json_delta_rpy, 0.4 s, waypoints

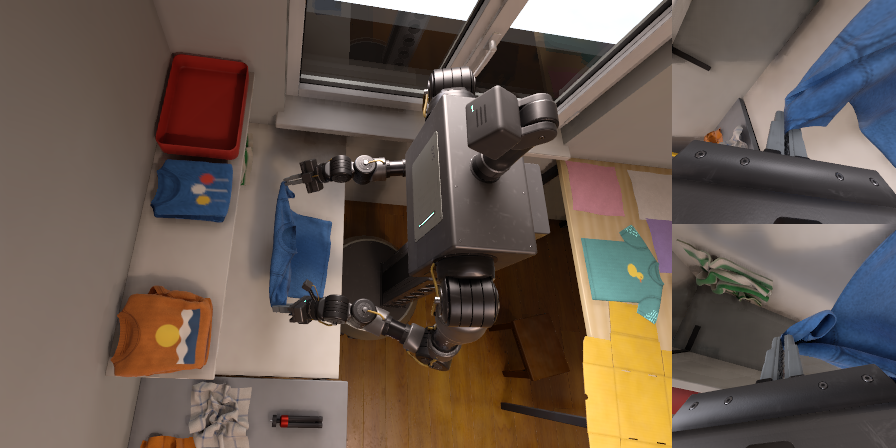R 456 -220 165, 84 5 -53, -35 80 -48, 4. L 455 230 166, 85 -4 -53, -48 -48 -73, 3. Base. Camera 443 387 1434, -12 -34 -93, -99 -4 14

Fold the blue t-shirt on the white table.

{"right": {"position": {"x": 42.8, "y": 3.5, "z": -20.6}, "rotation": {"roll": 4.8, "pitch": 4.8, "yaw": -1.7}, "grip": 0.06}, "left": {"position": {"x": 45.2, "y": 3.1, "z": -21.8}, "rotation": {"roll": 0.2, "pitch": 2.7, "yaw": -0.6}, "grip": 0.01}, "base": {"forward": 0.2, "left": 0.0, "turn_left": 0.0}}
